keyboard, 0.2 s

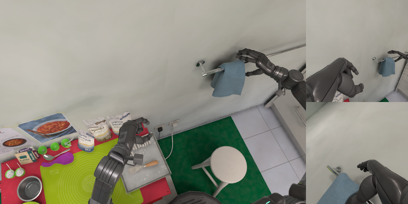R 440 915 635, -74 57 36, -47 -82 33, 96, tips 15 -12 123, 21 106 124, 4 106 125, -12 107 122, -28 104 102. L 0 820 283, 63 69 34, 21 28 -94, 17, tips 15 -24 124, 15 -70 125, 6 -43 74, -10 -40 66, -22 -39 59. Camera 1410, 2 90 43, 100 -2 0

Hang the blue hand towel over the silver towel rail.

R> d27 r1 w4 L> x1
